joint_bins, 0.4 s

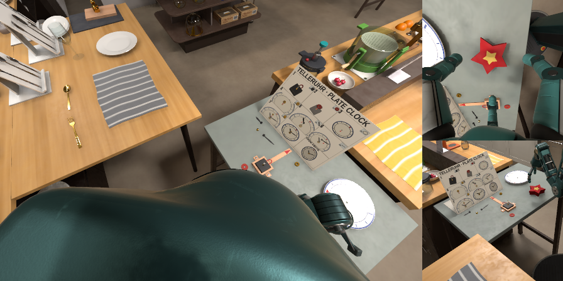R joints 56 4 132 -12 -96 -167, 250 -291 129, 1 -1 -100, -27 96 -1, 122, tips 0 -69 153, 60 34 153, -60 35 152. Torso joints 751. Base. Camera 90 24 777, 44 18 -88, 38 -93 0

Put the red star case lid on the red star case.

done
